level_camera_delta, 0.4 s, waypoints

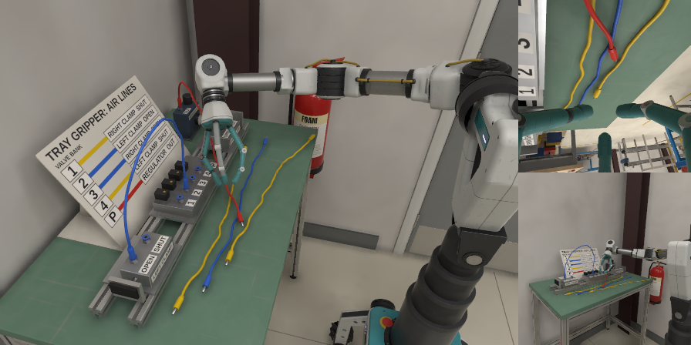R -76 614 745, 17 67 -72, 82 -50 -28, 30, tips 0 -21 199, 18 11 199, -18 11 200. Camera 740, 1 62 78, 100 -1 0

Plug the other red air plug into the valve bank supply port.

R530540490534446539501i500500500m500500500
